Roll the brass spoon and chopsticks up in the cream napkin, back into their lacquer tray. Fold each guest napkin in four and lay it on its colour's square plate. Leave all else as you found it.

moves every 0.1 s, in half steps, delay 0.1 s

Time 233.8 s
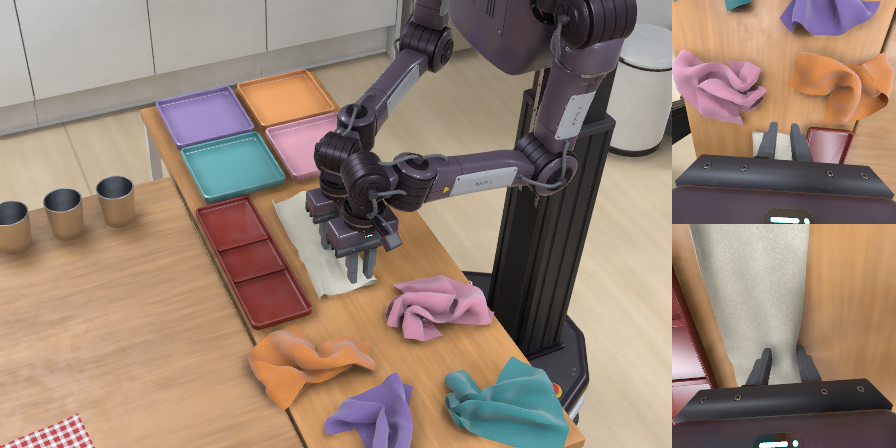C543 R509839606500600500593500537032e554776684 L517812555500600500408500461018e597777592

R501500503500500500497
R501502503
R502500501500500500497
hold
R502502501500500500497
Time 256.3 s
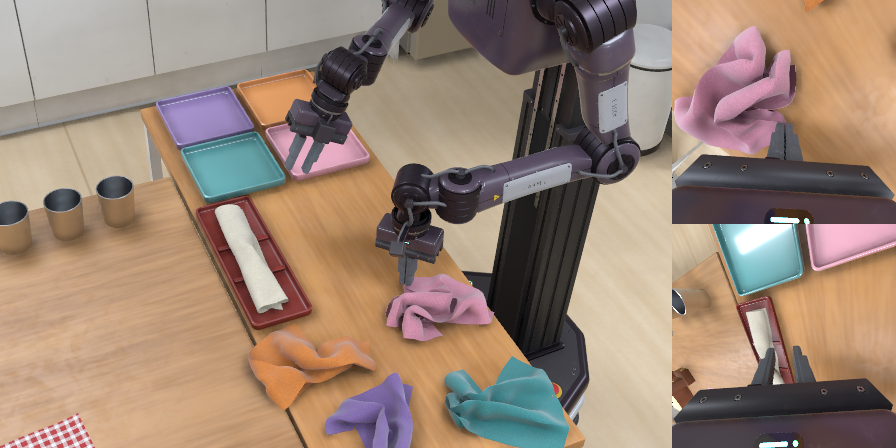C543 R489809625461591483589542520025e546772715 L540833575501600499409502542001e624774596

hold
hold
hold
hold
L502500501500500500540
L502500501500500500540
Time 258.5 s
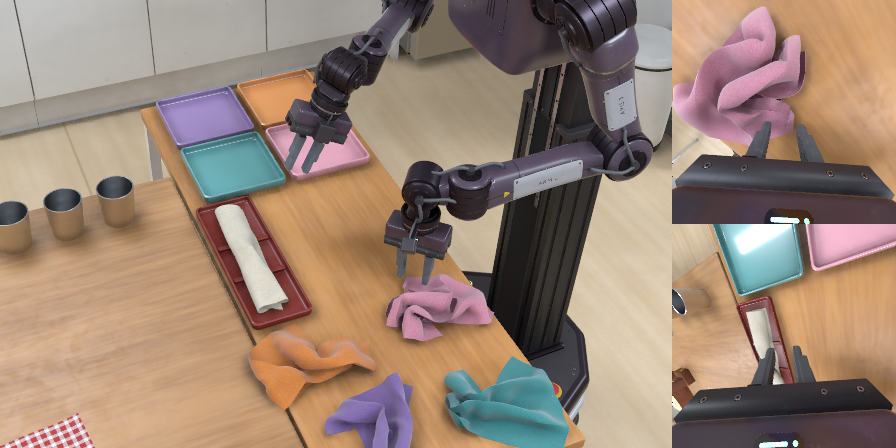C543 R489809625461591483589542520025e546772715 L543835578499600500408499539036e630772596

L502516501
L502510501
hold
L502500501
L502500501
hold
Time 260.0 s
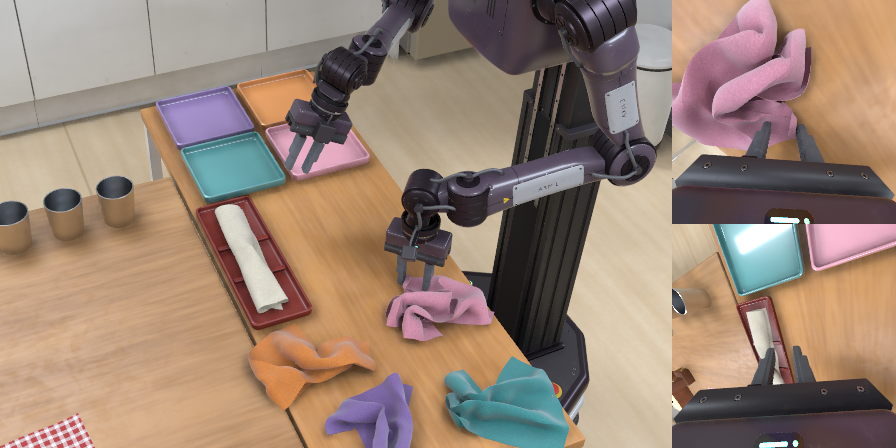C543 R489808625461591483589542520025e546772715 L544839578499600500408500538037e630772593

L503504499500500500490
L504504500
L504504500499500502496
L505504498
L504504500500500500495
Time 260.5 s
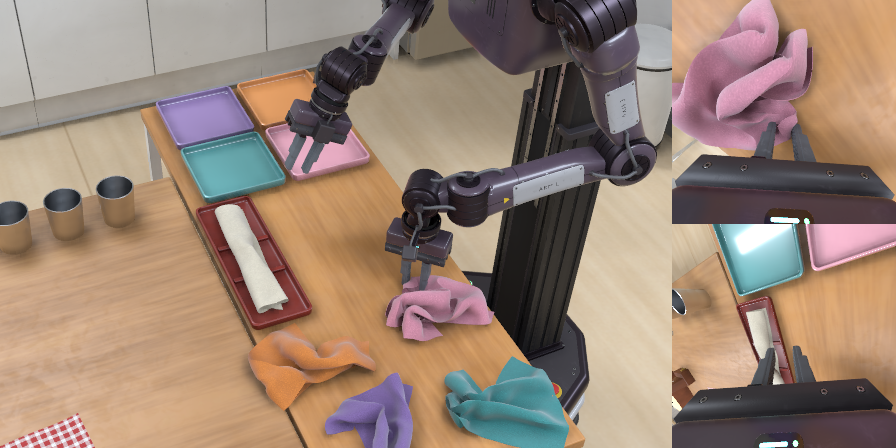C543 R489809625461591483589542520025e546772715 L544839578499600499408500539023e631772592

L505504498
L504504500502500501496
L504504500
L504504500500500500496
hold
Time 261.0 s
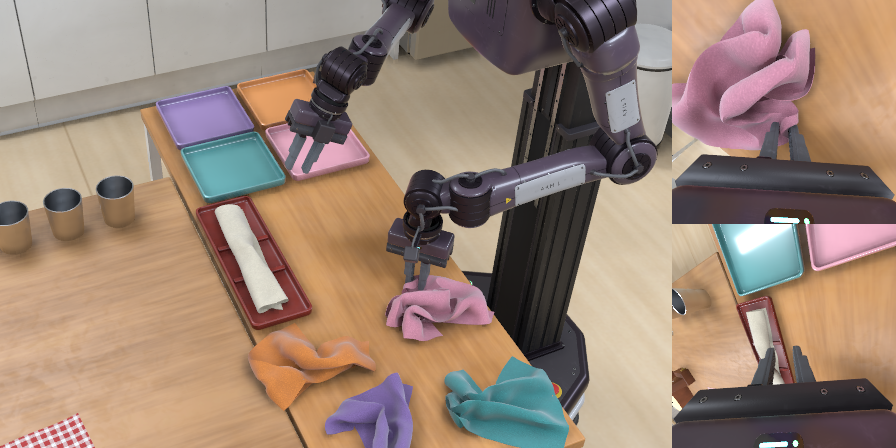C543 R489809625461591483589542520025e546772715 L545839578499600500408499538014e631772593

L504502500500500500497
hold
L504504500500500500505
hold
hold
hold
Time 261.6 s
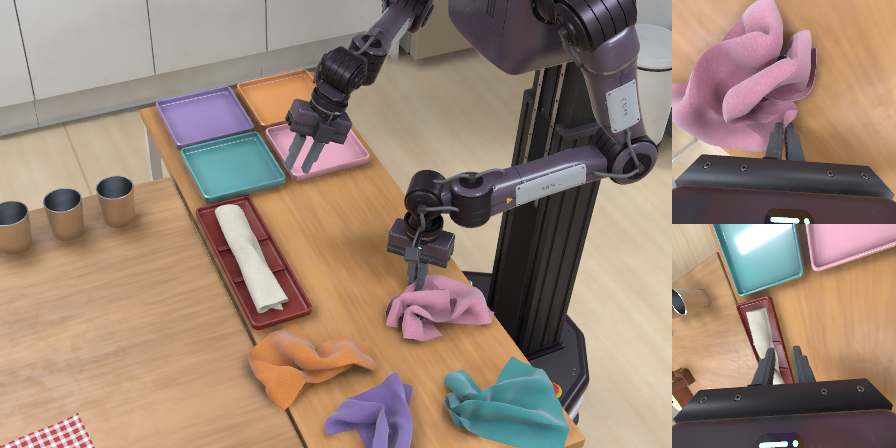C543 R489808625461591483589542520025e546772715 L545839578499600500408499538004e631772593

hold
hold
L504504500500502500495
hold
L507504499500500500500
hold
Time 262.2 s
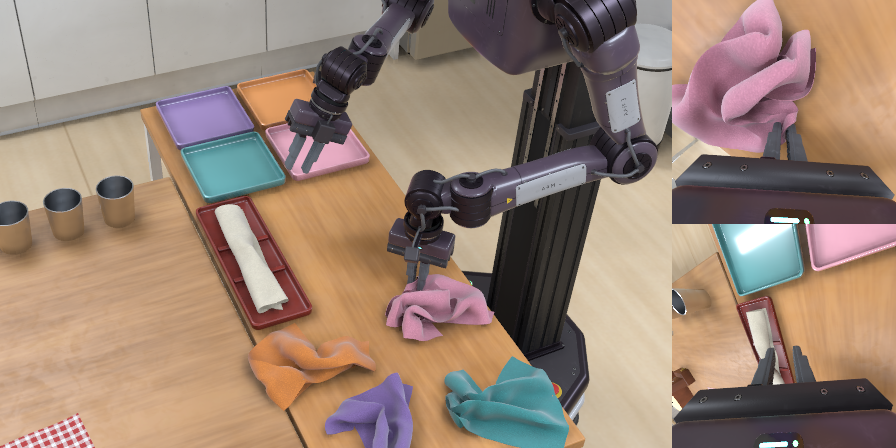C543 R489809625461591483589542520025e546772715 L545839578499600500408499539008e631772593

hold
hold
hold
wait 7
Re494502493
Re490502487
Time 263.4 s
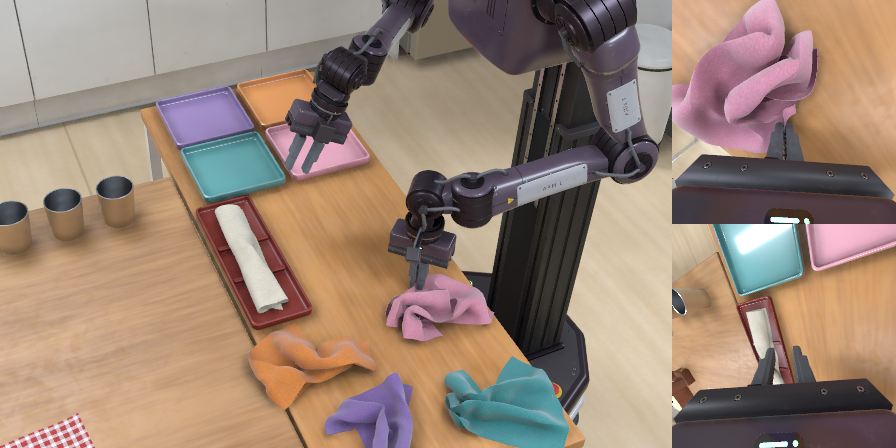C543 R489808625461591483589542520025e546772715 L545839577499600500408499539002e631772593

Re489502486
Re483500484
Re477502477
Re472502470
Re464502462
Re454500456
Re443500447
Re430498441
R502498501500500500535e417494435
R502498501497498497500e431498439 L502494501
R503498503494496493500e486508448 L501482503
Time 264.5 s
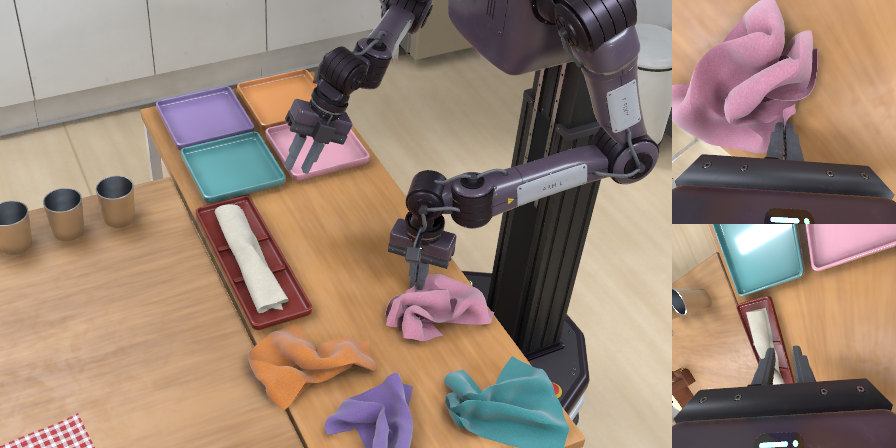C543 R489809625461591483589542520025e546773714 L545839577499600500408499539002e631772594

R505500504490492487500e561524441 L498466504e491498520
R512498507486488481500e629516439 L497452503e491492525
R507500510486488483500e626500433 L494444504e484490528
R502504510487488485500e599498414 L490446507e477500532
R499504506489490486500 L481446505499494506500e482500525
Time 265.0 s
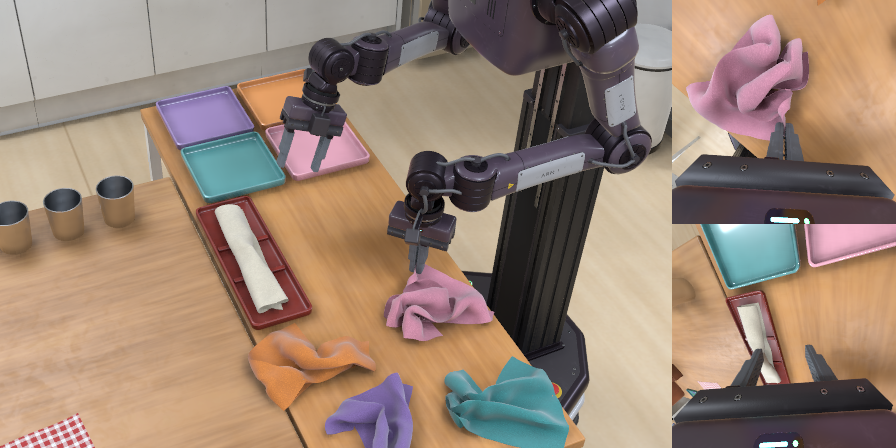C543 R490808625472593474591534523060e567776701 L544829578499600500408499539002e630772600

R499504506489492486500e552484411 L476446505499484513500
R502504505489494486500e536482418 L478448506499480517500
R505502504490494487500e521482428 L479450504499482517500
R503496497498500499500 L501498503500500500500
hold
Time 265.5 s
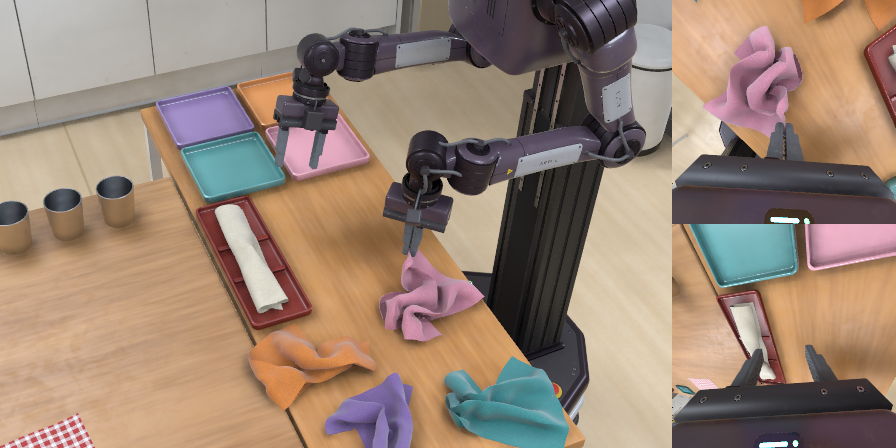C543 R489810628482593467592528527060e578774685 L541820579494600499406494533002e628771604

hold
hold
hold
R502498501500500500500
hold
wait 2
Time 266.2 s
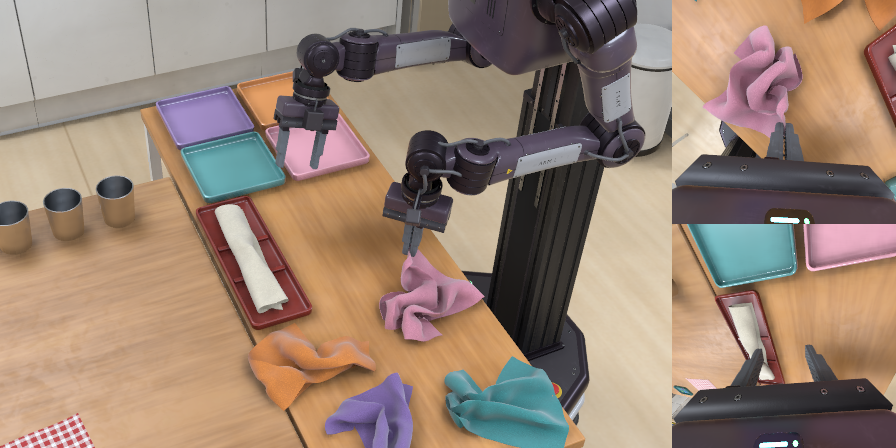C543 R489810628483593468592527528060e578774685 L541820579494600499406494533002e628772604

R495496498500500504500
R480492491500500511500
R463488484499500517500
R453482473496500524500e468508519
R445474461493500530500e458510532
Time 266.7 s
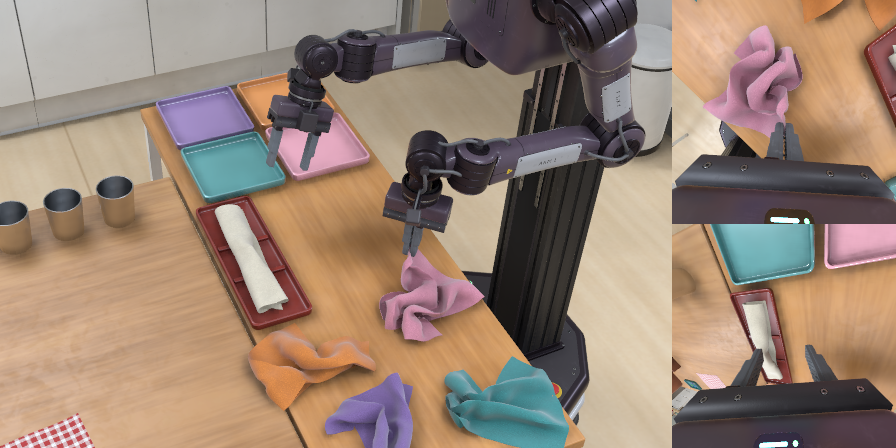C543 R483808625474591467589536527060e575775687 L541820579494600499406494533002e628772604

R441464450489498535500e447508536
R442458438482494536500e438504536
R453458427476488535500e431502542
R469460421472482529500e425498546
R491468422469476521500e422490549
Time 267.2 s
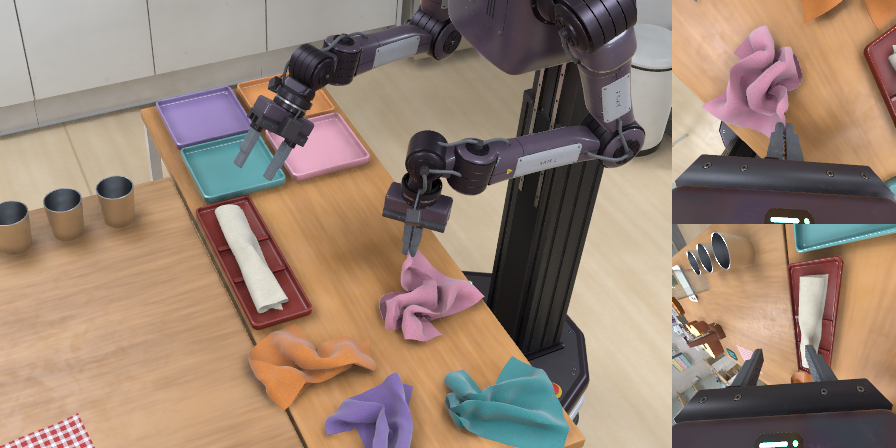C543 R469799609450572453572565524060e559777697 L540820579494600499406494533002e628772604

R512480429467472510500e418482552
R533498445471468496500e418474553
R547516468477464483500e418466553
R555532498482466470500e421458555
R557544529492470457500e427454553
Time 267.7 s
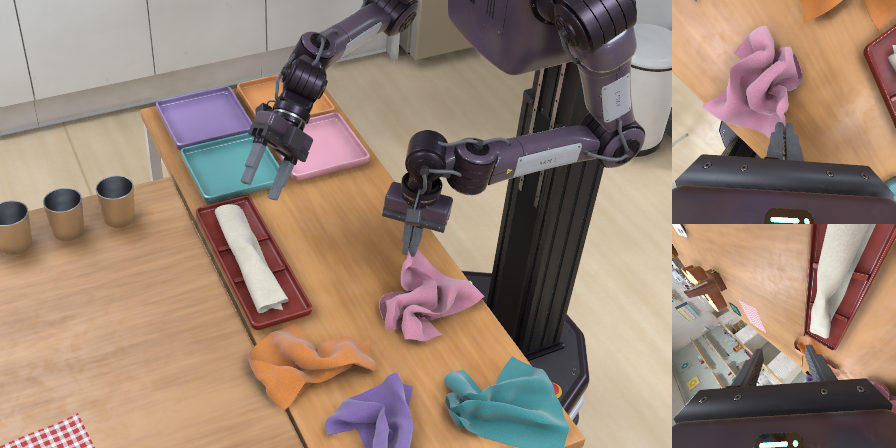C543 R474798594468557425566571525060e537771711 L540820579494600499406494533002e628771604

R555548555502476451500e433450549
R549546574510482448500e441448546
R540540587515488445500e450448539
R533532593518494449500e459450534
R527522588520500454500e467456529
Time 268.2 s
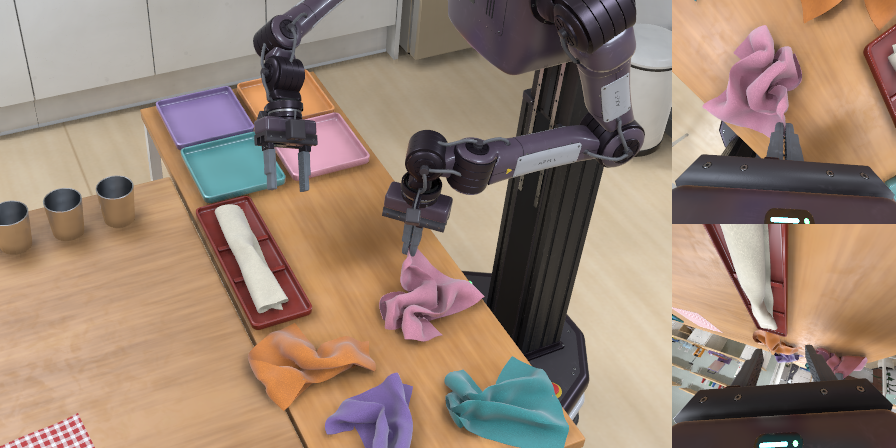C543 R487810612509566426586533540060e521758725 L540820579494600499406494533002e628772604

R521512577519502460500e474464524
R517506562516504468500e480472515
R511502544511504479500e487480510
R507500523506502487500
hold
